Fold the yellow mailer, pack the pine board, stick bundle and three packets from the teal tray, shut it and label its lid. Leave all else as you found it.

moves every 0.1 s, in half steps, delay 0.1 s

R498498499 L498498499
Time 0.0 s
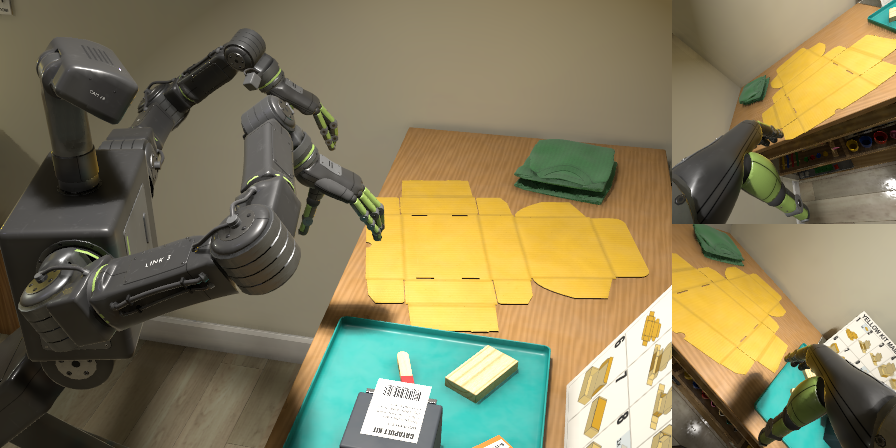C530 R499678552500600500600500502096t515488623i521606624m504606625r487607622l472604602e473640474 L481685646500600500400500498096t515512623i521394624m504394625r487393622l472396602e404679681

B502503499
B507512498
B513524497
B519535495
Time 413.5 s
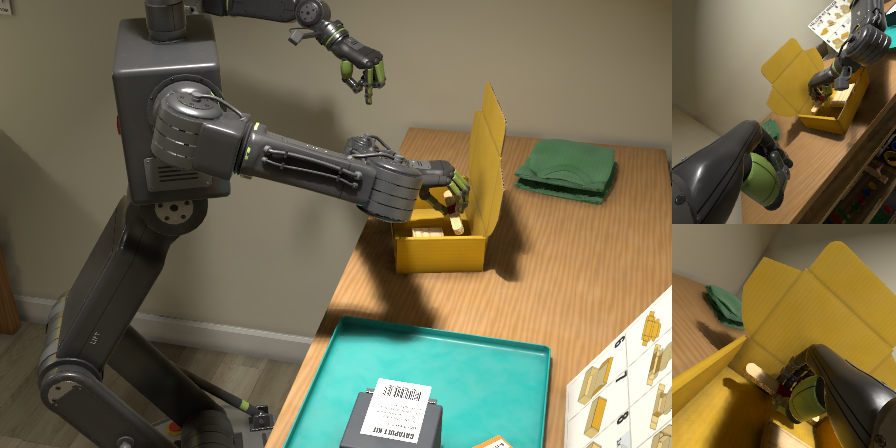C530 R554708622547588504588453507014t514531624i520560625m504560625r488559622l473558609e518657544 L515678689522597485420526554000t521456581i518452625m506457574r490460567l478462560e415633732

hold
hold
R497496495
hold
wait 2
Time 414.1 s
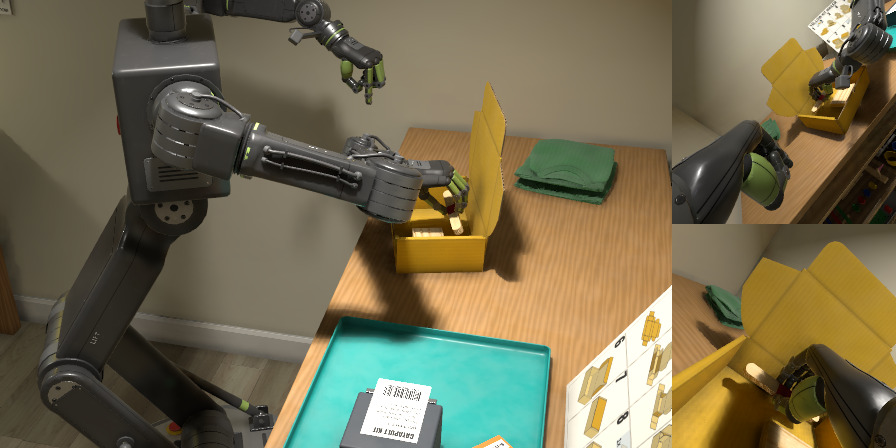C530 R554707621547588504588453507014t514531624i520560625m504560625r488559622l473558609e518657543 L515678689522597485420526554000t521456581i518452625m506457574r490460567l478462560e415633732

R500508497500504500500
R503522497500506500500
R503532497500508500500e496516517
R505536497500510500500e495518522
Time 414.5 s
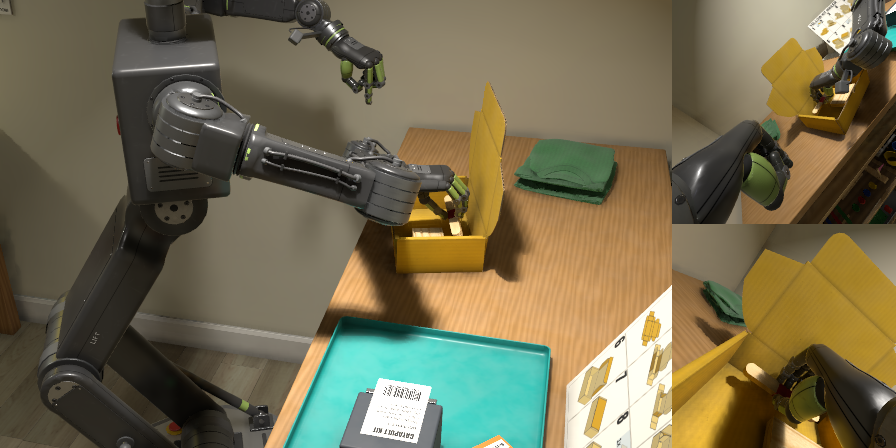C530 R554712621547588502588453503014t514531624i520560625m504560625r488559622l473558609e517660545 L515678689522597485420526554000t521456581i518452625m506457574r490460567l478462560e415633732

R504532495500510500500e493520518
R501522496500508500500t501511497i500492498
R501510496t500504499i500497499m500499499r500499500
Rt500499500i500501500m500501500r500501500l500501500
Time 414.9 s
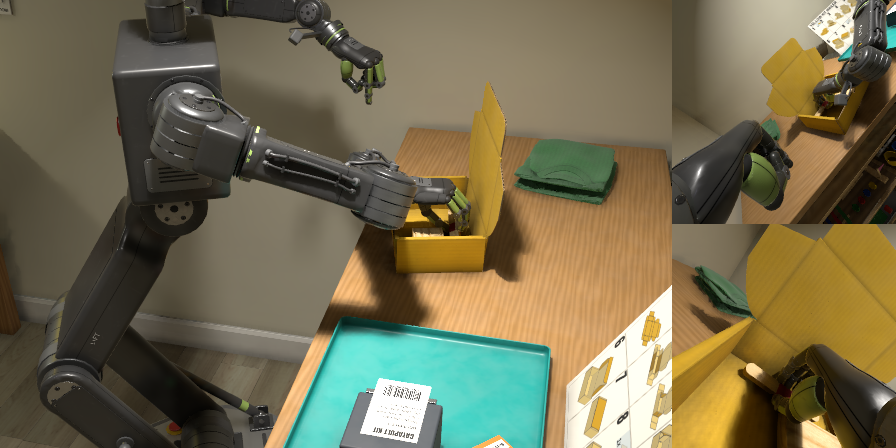C530 R555717620547588499588453498014t514531624i521560626m504560625r488559622l473558609e516663548 L515678689522597485420526554000t521456581i518452625m506457574r490460567l478462560e415633732

Rt500497500i500503500m500503500r500504500l500504500
Rt500496500i500503500m500503500
hold
hold
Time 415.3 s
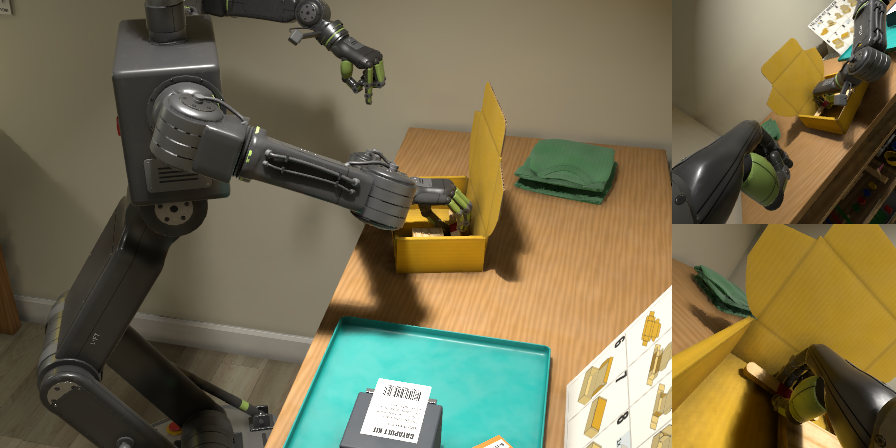C530 R555717620547588499588453498018t515530623i521564626m504563625r488563622l473562609e516663548 L515678689522597485420526554000t521456581i518452625m506457574r490460567l478462560e415633732

Rt500496501
Rt500495501
hold
Rt499494501
hold
Rt499493501
R496498499t499492501m500501500r500501500l500501500
R496482499t499492501
R493466499t499491501i500501500m500502500r500501500l500501500
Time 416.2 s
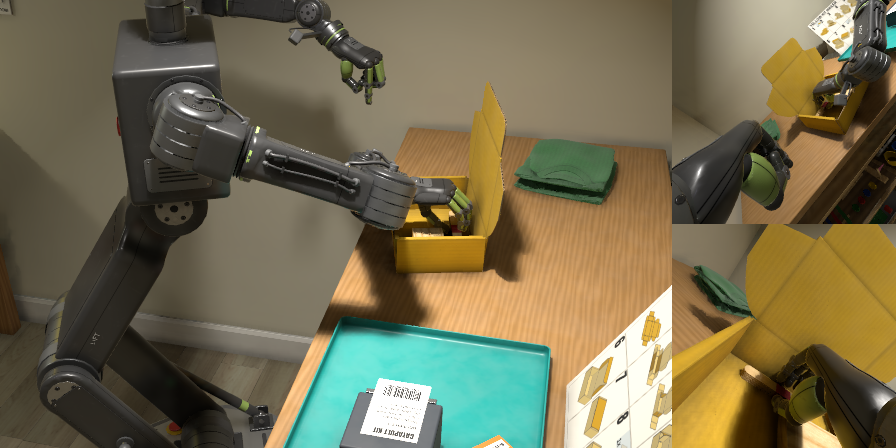C530 R555716621547588499588453499024t514525624i521564626m504564625r488564622l473562609e516662548 L515678689522597485420526554000t521456581i518452625m506457574r490460567l478462560e415633732

R493456499t500499501i500503500r500504500l500507500
R490452496t501503500m500502501l500507500e508476497
R488448492500498503500t501505500e511470491
R486444488500498506500t501503500e510468482
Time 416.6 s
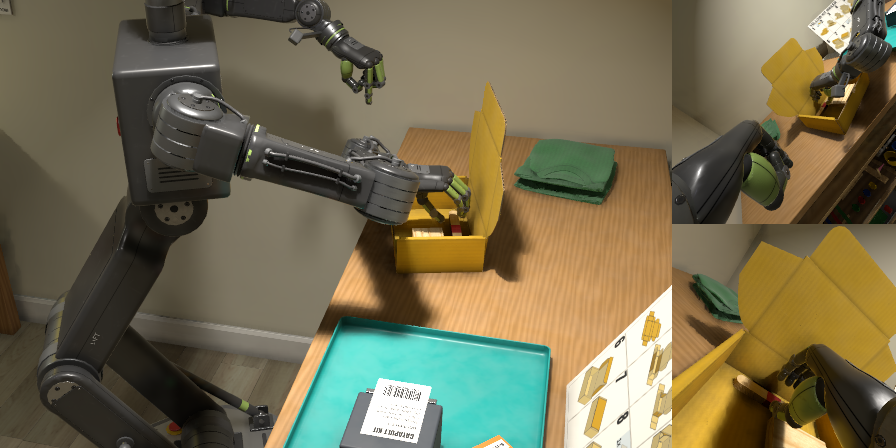C530 R553708620546589499589453499027t514524624i521567626m504566625r487567622l473569609e518657546 L515678689522597485420526554000t521456581i518452625m506457574r490460567l478462560e415633732

R484446481501498508500t501502500m500501500e508472478
R485450474501496508500t501500500i500502500m500502500r500501500l500502500e508472470
R485466466499496510500e504478461
R487476454501498508500t500497500i500503500m500503500r500503500l500503500e499482455
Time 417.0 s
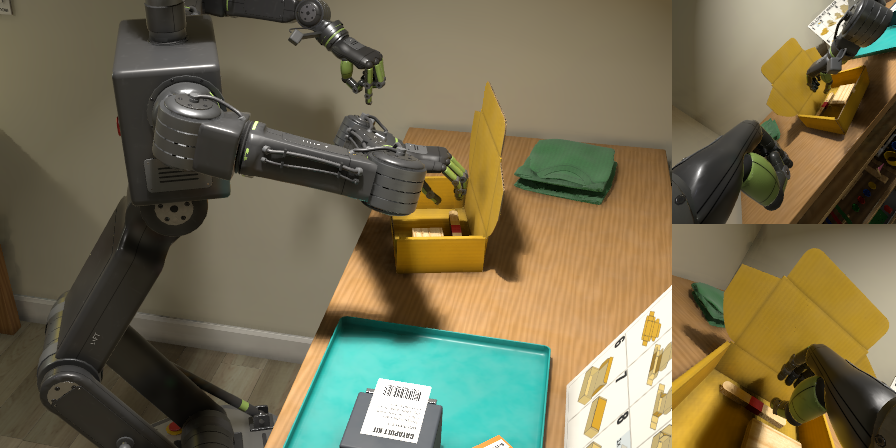C530 R550697616541591500591459501027t515526624i521568626m504568625r487568622l473570609e519651539 L515678689522597485420526554000t521456581i518452625m506457574r490460567l478462560e415633732

R486482440499496507500
R486484427498496509500t500496500i500503500m500503500r500503500l500503500
R488486413499496510500
R489486403501496511500t500497500i500503500m500504500r500503500l500504500e471474396
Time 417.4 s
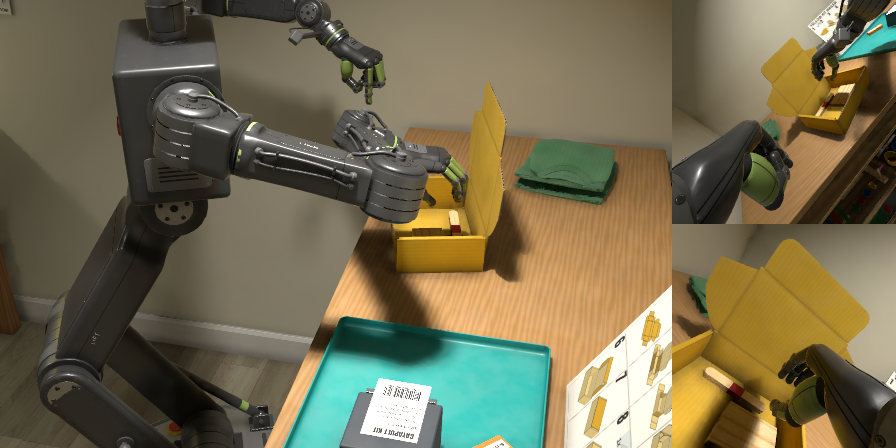C530 R547693600534594501594466504034t515522624i521571626m504571625r487572622l473574609e517648522 L515678689522597485420526554000t521456581i518452625m506457574r490460567l478462560e415633732

R488488397501496511500e459470391
R491488394498494511500t500495500i500505500m500505500r500505500l500505500e445472386
R498488395498492511500e432470389 L498498499
R502486396499492510500t500495500i500505500m500504500r500505500l500504500e421470395
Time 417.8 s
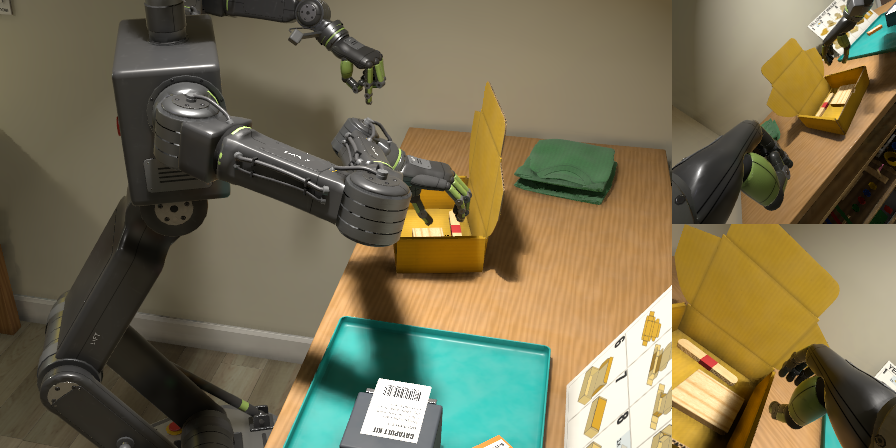C530 R545691577526597502596474509043t515518624i521576626m504576625r487576622l473579609e505641497 L515678689522597485420526554000t521456581i518452625m506457574r490460567l478462560e415633732

R504486395499492510500t500496500i500504500m500504500r500504500l500504500e410470402
R506484392498490509500t500495500i500504500m500504500r500505500l500504500e401472412
R505484390498490509500t500495500i500505500m500505500r500505500l500505500
R505486390498490509500t501495500i500504500m500504500r500504500l500504500
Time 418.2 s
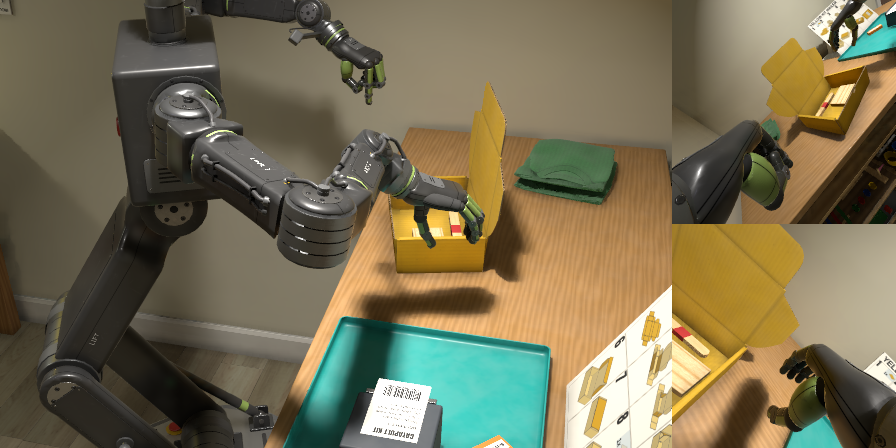C530 R546688553519598502597481516053t514513624i521581626m504581626r487582622l473584610e483636477 L515678689522597485420526554000t521456581i518452625m506457574r490460567l478462560e415633732

R503488389499490510500t501494500i500506500m500506500r500505500
R503488386501490508500r500505500l500503500
R502490391499490507500t500494500i500506500m501506500r500506500l501502500
R501494398496488507500t500495500i500505500m501505500r500505500l500506498
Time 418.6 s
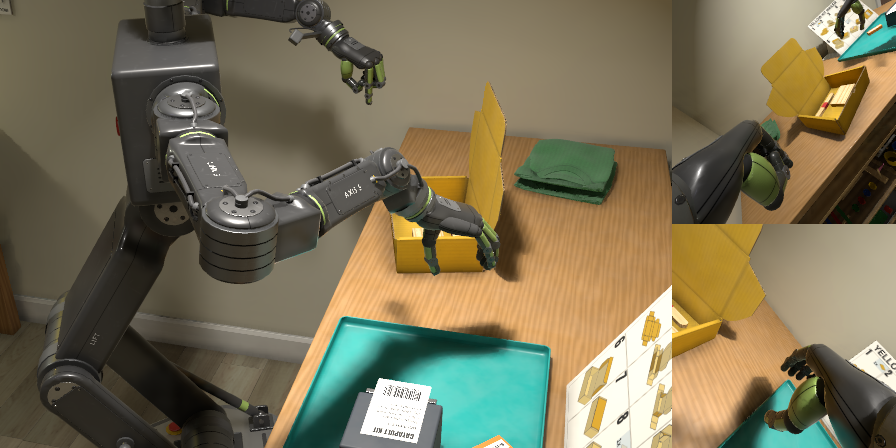C530 R546686529512599503596488524066t515506624i521587626m504587626r487588622l473589609e462633469 L515678689522597485420526554000t521456581i518452625m506457574r490460567l478462560e415633732

R502498399498486506500t500495500i500504500m500504500r500504500
R505502399498486506500t500496500i500504500m500504500r500504500l499505498
R509506404498486506500t500497500
R510508411496488505500t500497500i500503500m500504500r500503500l499505498
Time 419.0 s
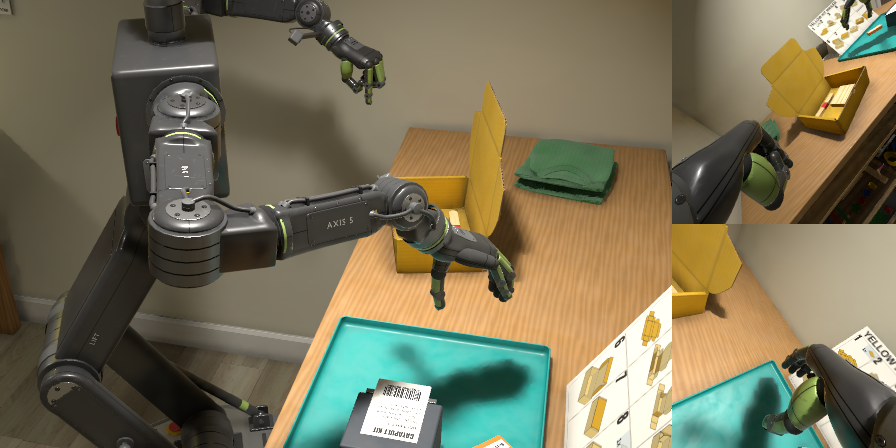C530 R547686509507600503594492532076t515501625i521592626m504592626r487593622l473591608e453632467 L515678689522597485420526554000t521456581i518452625m506457574r490460567l478462560e415633732

R509510416497488503500e494506500
R507510421497488503500t500497500i500503500m500503500r500503499l500505498
R506510429497488503500
R505510436497490503500t500498500i500503500m500502500r500503500l500504498
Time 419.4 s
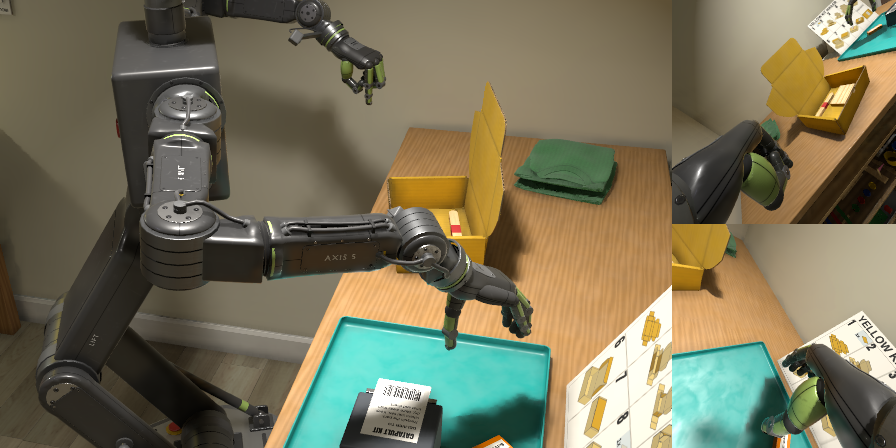C530 R549689491504600502591495541082t515498624i521596626m504596626r487596622l473595607e452633467 L515678689522597485420526554000t521456581i518452625m506457574r490460567l478462560e415634732

R503510442497492503500
R500510448497492503500t500499500
R498516453497492503500
R497522461499494502500
